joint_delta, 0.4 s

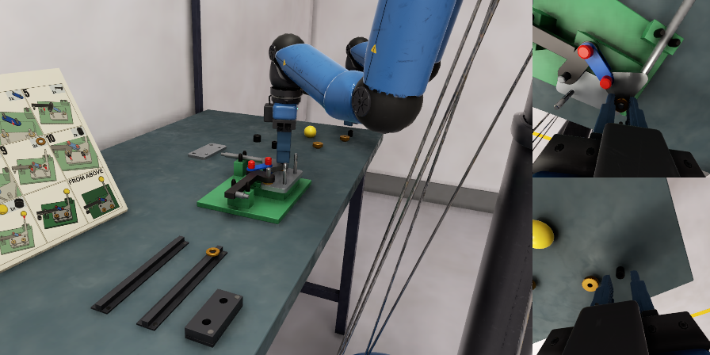R joints 51 8 89 0 -98 -36, 337 -534 52, 0 0 -100, -26 -97 0, 30. L joints -41 4 99 0 -103 61, 369 -33 76, 0 0 -100, 34 -94 0, 21. Torso joints 819. Base. Camera 36 794 379, 38 -85 -37, -91 -42 3

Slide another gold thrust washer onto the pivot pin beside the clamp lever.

L500497498498507500497 B500500500
